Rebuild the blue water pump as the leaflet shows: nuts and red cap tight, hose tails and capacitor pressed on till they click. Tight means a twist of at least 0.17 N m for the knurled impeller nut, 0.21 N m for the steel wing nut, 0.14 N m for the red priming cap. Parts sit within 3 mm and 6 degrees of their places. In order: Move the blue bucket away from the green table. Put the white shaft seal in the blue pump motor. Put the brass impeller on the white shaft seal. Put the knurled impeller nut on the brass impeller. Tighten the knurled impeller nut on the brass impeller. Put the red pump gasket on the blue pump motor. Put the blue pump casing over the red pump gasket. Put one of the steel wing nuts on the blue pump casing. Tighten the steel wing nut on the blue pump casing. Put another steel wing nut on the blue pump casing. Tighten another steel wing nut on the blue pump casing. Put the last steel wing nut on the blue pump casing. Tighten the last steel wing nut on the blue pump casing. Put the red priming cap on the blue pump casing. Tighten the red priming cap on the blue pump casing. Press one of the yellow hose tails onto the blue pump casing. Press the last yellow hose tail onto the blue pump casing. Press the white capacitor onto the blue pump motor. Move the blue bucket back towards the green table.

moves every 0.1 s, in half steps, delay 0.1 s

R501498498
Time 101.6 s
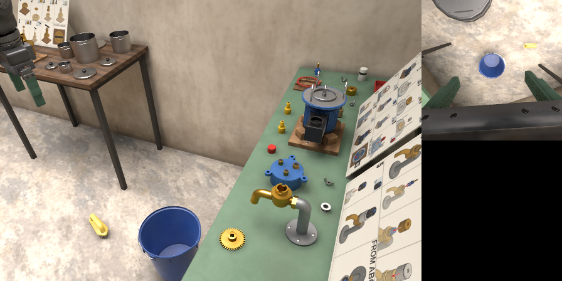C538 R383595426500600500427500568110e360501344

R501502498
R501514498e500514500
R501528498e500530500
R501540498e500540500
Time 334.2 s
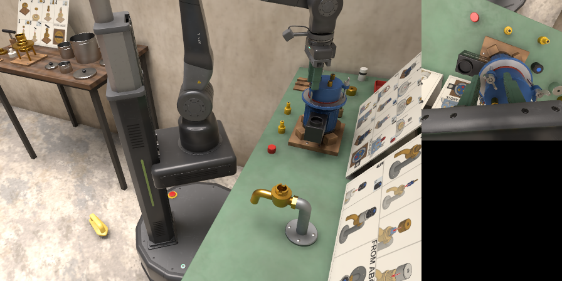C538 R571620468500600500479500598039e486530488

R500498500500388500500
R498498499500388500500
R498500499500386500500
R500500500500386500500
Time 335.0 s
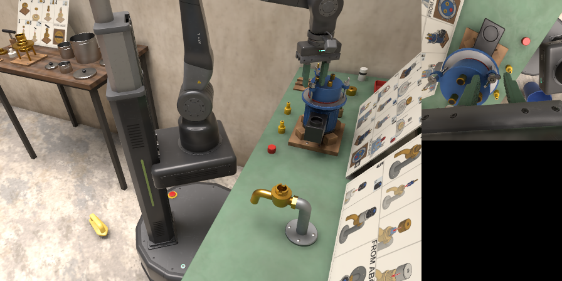C538 R571620468500600500405500468039e486530488

R498500499500388500500
R497498501500388500500
R499498502500394500468
R500498500500434500500
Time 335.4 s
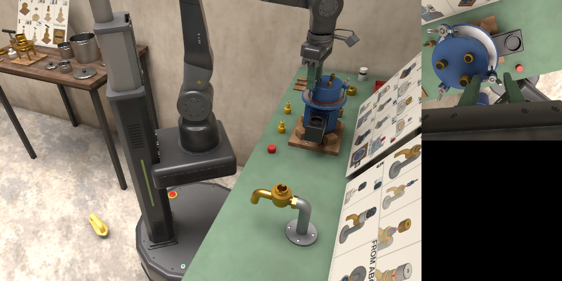C538 R571620468500600500461500408039e486530488

R500500500500476500500
hold
hold
hold
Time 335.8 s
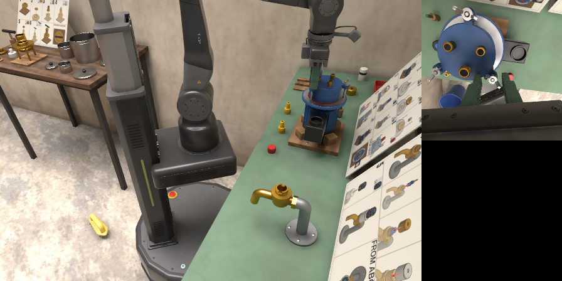C538 R570620468500600500480500402016e486530488

hold
hold
R501500503500508500500
R501500503500548500500
R501500503500592500500
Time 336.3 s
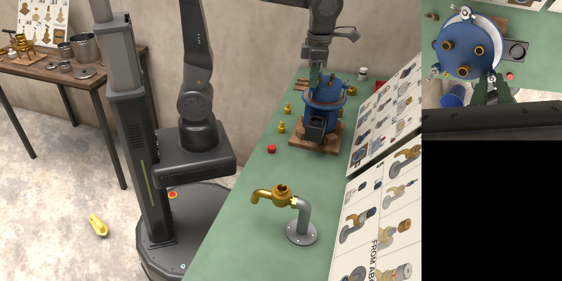C538 R570620468500600500474500403014e486530488

R501498503500612500500
R501498503500614500500
R502498501498614499500
R502498501498616499500
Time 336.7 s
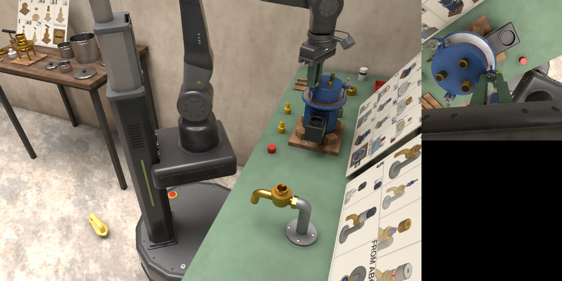C538 R570620468500600500412500452014e486531488

R502498501500616500500
R502498501501614498500
R500498500498614499500
R499498502500614500500
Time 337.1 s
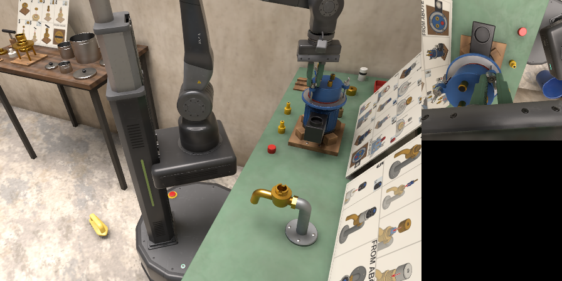C538 R571620468500600500406500535014e486531488

R499500502500614500500
R499500502500614500500
R499500502500614500500
R499500502500614500500
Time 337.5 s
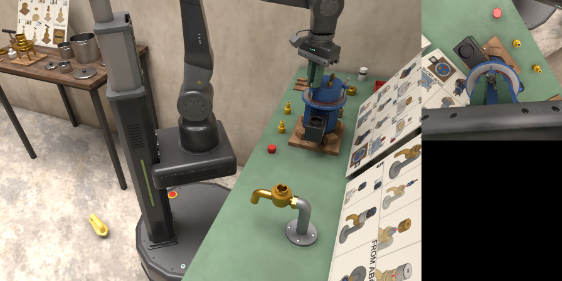C538 R571620468500600500465500594014e486531488

R497500501500614500500
R497500503500614500500
R497500503500614500500
R497500503500614500500
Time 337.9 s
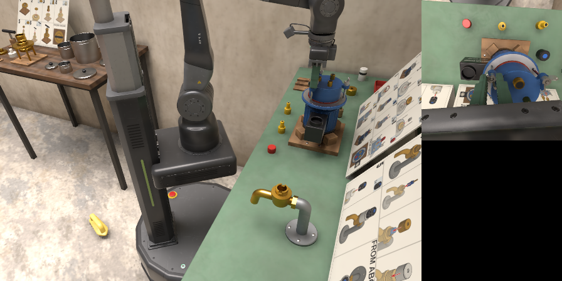C538 R571620468500600500548500588014e486531488

R497500503500614500500
R498500506500614500500
R498500506501614498500
R498500506501614498500
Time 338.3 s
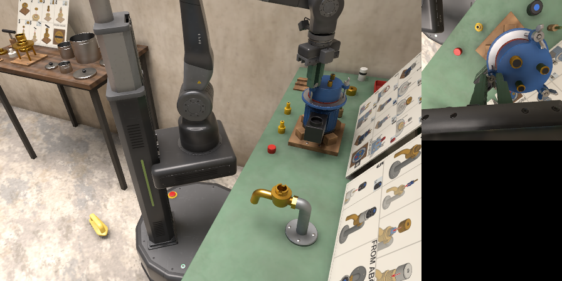C538 R571620467500600499598500522014e486530488

R500500506503614499500
R500500506503614499500
R500500506501614498500
R503500505501612498500
